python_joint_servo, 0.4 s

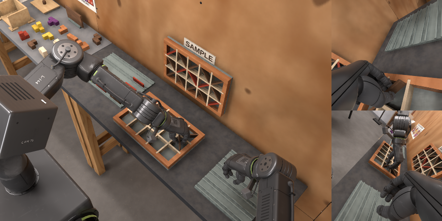R joints 96 64 -97 95 123 -65 -57, 500 -253 130, 0 0 -100, 17 99 0, 14, tips 13 26 104, 20 53 105, 5 53 105, -9 33 55, -17 33 50. L joints 94 26 -112 103 51 -41 59, 530 -15 37, 7 -3 -100, -76 64 -7, 1, tips 13 -32 104, 19 -46 105, 6 -47 106, -9 -36 47, -18 -35 43. Torso joints 703. Base. Camera 41 -435 995, 45 45 -78, 71 -70 0
right.servo_j([1.675, 1.125, -1.692, 1.667, 2.141, -1.140, -0.987])
right.gripper.move(0.014)
right.move_thumb(0.013, 0.026, 0.104)
right.move_index(0.020, 0.053, 0.105)
right.move_middle(0.005, 0.053, 0.105)
right.move_ring(-0.009, 0.033, 0.055)
right.move_little(-0.017, 0.033, 0.050)
left.servo_j([1.639, 0.454, -1.959, 1.799, 0.885, -0.721, 1.027])
left.gripper.move(0.001)
left.move_thumb(0.013, -0.032, 0.104)
left.move_index(0.019, -0.046, 0.105)
left.move_middle(0.006, -0.047, 0.106)
left.move_ring(-0.009, -0.036, 0.047)
left.move_little(-0.018, -0.035, 0.043)
torso.move(0.703)
base.move(0.000, 0.000, 0.000)

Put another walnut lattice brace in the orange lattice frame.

right.move_index(0.019, 0.052, 0.105)
right.move_little(-0.018, 0.033, 0.050)
left.servo_j([1.645, 0.458, -1.970, 1.805, 0.896, -0.695, 0.976])
left.gripper.move(0.000)
left.move_thumb(0.014, -0.045, 0.099)
left.move_index(0.018, -0.039, 0.102)
left.move_middle(0.005, -0.042, 0.103)
left.move_ring(-0.009, -0.035, 0.047)
